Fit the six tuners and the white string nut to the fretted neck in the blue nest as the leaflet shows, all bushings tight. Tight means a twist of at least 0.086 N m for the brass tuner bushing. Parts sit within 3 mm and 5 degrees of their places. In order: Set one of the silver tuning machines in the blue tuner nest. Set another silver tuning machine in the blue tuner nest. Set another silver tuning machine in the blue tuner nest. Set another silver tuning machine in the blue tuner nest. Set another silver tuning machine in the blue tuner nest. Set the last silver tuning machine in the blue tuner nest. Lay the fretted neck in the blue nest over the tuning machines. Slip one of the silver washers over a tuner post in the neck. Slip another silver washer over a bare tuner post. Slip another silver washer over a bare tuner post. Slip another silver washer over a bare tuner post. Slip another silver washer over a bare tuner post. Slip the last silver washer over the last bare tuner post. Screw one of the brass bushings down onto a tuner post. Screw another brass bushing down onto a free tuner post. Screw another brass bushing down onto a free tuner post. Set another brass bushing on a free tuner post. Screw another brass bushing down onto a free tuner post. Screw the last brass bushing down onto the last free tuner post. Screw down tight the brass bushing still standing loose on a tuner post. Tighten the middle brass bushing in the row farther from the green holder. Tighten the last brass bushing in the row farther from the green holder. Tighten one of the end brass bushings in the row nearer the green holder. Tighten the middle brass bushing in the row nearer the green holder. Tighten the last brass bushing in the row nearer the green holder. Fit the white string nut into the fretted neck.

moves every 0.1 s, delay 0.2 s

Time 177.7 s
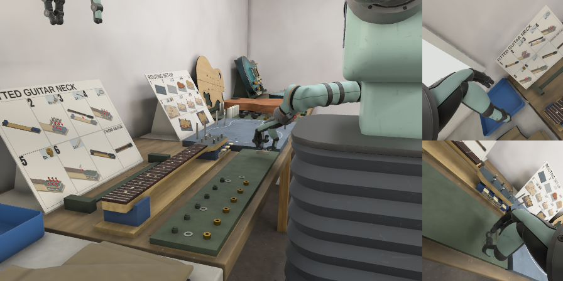C514 R542577529499600500417499556005t514525591i515549592m506538554e634521531 L443486409501600500594499467070t512502605i518420605m503419605e493457332

R493489502
R489486503500501500500
R485484505500502500500
R482483506500502500500
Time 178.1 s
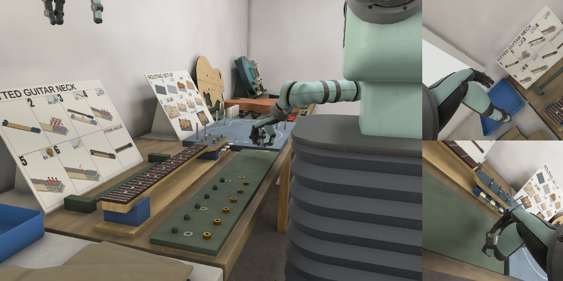C514 R538573530499600500418499557005t515525591i515549592m506538554e631522532 L443486408501600500594499467070t512502605i518420605m503419605e493457332

R479484507501502500500
R475486508501503501500e473506507
R472487509500503501500
R471489510500503500500
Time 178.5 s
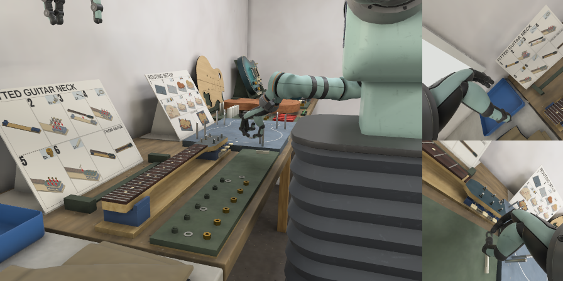C514 R528567533499600500420499560005t515525591i515549592m506538554e621524535 L443487409501600500594499467070t512502605i518420605m503419605e493457332

R471490510500503501500
R472493509500503501500
R473495509501503501500
R474497509501503501500
